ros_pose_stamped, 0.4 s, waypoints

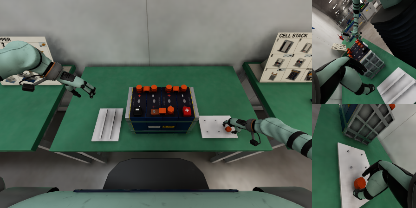R 358 -407 32, 0 0 -100, 76 65 0, 26, tips 12 12 104, 13 66 105, 5 36 62. L 404 293 282, 0 0 -100, -1 100 0, 38, tips 13 -14 104, 18 -65 105, 3 -65 105. Base. Head 0 54. Camera 89 -1 705, 54 0 -84, 0 -100 0
right_pose: {position: {x: 0.3578, y: -0.4071, z: 0.0318}, orientation: {x: -0.421, y: -0.907, z: -0.001, w: 0.001}}
right_gripper: {position: 0.0261}
right_thumb: {thumb_x: 0.0122, thumb_y: 0.0125, thumb_z: 0.1040}
right_index: {index_x: 0.0130, index_y: 0.0660, index_z: 0.1051}
right_middle: {middle_x: 0.0049, middle_y: 0.0363, middle_z: 0.0624}
left_pose: {position: {x: 0.4042, y: 0.2929, z: 0.2819}, orientation: {x: 0.006, y: -1.000, z: 0.000, w: 0.002}}
left_gripper: {position: 0.0378}
left_thumb: {thumb_x: 0.0126, thumb_y: -0.0142, thumb_z: 0.1043}
left_index: {index_x: 0.0177, index_y: -0.0646, index_z: 0.1055}
left_middle: {middle_x: 0.0031, middle_y: -0.0646, middle_z: 0.1051}
base: {forward: 0.0000, left: 0.0000, turn_left: 0.000}
head: {pan: -0.001, tilt: 0.950}

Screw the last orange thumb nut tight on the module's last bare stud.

right_pose: {position: {x: 0.3581, y: -0.4081, z: 0.0311}, orientation: {x: -0.421, y: -0.907, z: 0.000, w: 0.000}}
right_gripper: {position: 0.0212}
right_thumb: {thumb_x: 0.0132, thumb_y: 0.0175, thumb_z: 0.1040}
right_index: {index_x: 0.0130, index_y: 0.0610, index_z: 0.1051}
right_middle: {middle_x: 0.0050, middle_y: 0.0366, middle_z: 0.0618}
left_pose: {position: {x: 0.4040, y: 0.2930, z: 0.2819}, orientation: {x: 0.006, y: -1.000, z: 0.000, w: 0.002}}
left_gripper: {position: 0.0380}
left_thumb: {thumb_x: 0.0127, thumb_y: -0.0139, thumb_z: 0.1043}
left_index: {index_x: 0.0177, index_y: -0.0646, index_z: 0.1054}
left_middle: {middle_x: 0.0031, middle_y: -0.0643, middle_z: 0.1051}
